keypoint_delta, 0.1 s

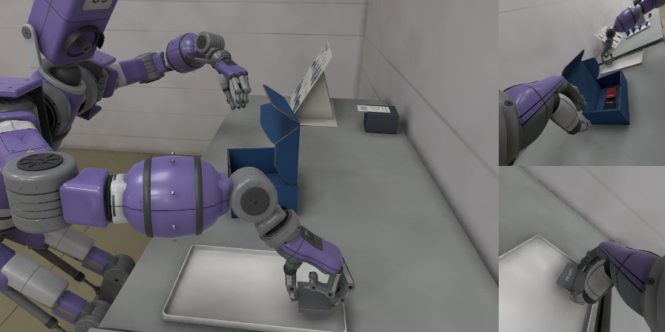R 112 481 544, 1 100 0, 100 -1 -6, 47, tips 15 15 124, 24 77 125, 6 77 125, -10 40 61. L -35 334 1171, 20 94 -28, -55 34 76, 26, tips 15 -26 124, 24 -67 125, 6 -67 125, -10 -40 66. Base. Camera 1300, 0 41 91, 100 -1 0

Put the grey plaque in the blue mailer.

R488475522514500499485500502t501515498i500493499m500492498r500501497 L500501500502498497497501504t501501500i500500500r500500500 B500500500
